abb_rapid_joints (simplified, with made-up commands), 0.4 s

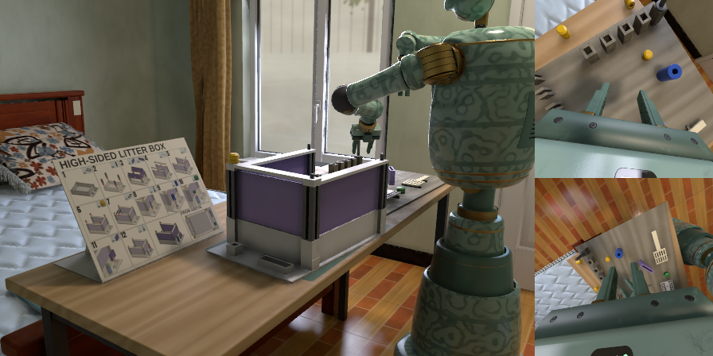R joints 111 46 -97 98 -116 114 -75, 481 -234 1134, 0 0 -100, -100 0 0, 24. L joints 73 16 -92 89 67 -70 67, 523 -24 908, 41 -28 -87, -57 -82 0, 50. Torso joints 378. Base. Camera -746 1544 1265, 75 -62 -23, -64 -77 0
T_ROB_R: MoveAbsJ [111.2,45.7,-96.7,98.3,-115.6,113.9,-75.0], v10, fine, tool0;
T_ROB_R: g_MoveTo 24.2;
T_ROB_L: MoveAbsJ [73.4,16.0,-92.4,88.7,66.9,-70.3,66.5], v10, fine, tool0;
T_ROB_L: g_MoveTo 50.0;
Set_torso [377.9];
Set_base [0.0,0.0,0.0];

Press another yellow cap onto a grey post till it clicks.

T_ROB_R: MoveAbsJ [111.1,46.1,-96.8,98.1,-115.5,113.7,-75.5], v80, fine, tool0;
T_ROB_L: MoveAbsJ [73.4,15.5,-92.4,88.1,67.0,-70.4,66.4], v80, fine, tool0;
Set_base [6.9,-27.2,0.0];
